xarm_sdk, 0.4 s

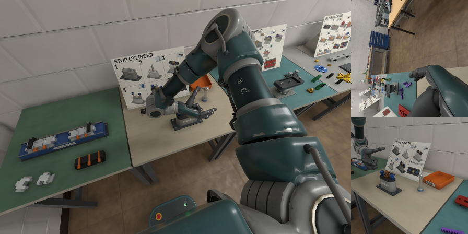R 446 -284 241, 37 -92 9, -76 -36 -54, 96, tips 15 -12 123, 24 105 124, 6 106 125, -10 40 66, -21 39 60. Base. Head -20 55. Camera 122 -28 671, 54 -20 -82, -34 -94 0
arm.set_servo_cartesian([446.3, -284.2, 241.3, -80.6, -57.0, -165.9])
arm.set_gripper_position(850)
arm.move_thumb(15.1, -12.3, 123.0)
arm.move_index(23.7, 105.4, 124.3)
arm.move_middle(5.9, 106.1, 125.3)
arm.move_ring(-9.6, 40.1, 66.0)
arm.move_little(-21.0, 39.2, 59.6)
base.move(0.0, 0.0, 0.0)
head.move(-20.1, 54.9)

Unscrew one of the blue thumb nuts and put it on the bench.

arm.set_servo_cartesian([436.9, -276.8, 242.5, -75.6, -34.3, -177.4])
arm.move_thumb(14.9, -11.9, 123.1)
arm.move_index(23.1, 105.6, 124.3)
arm.move_middle(5.9, 106.2, 125.3)
arm.move_ring(-9.5, 40.1, 66.6)
arm.move_little(-20.8, 39.4, 59.5)
base.move(0.0, -0.1, 0.0)
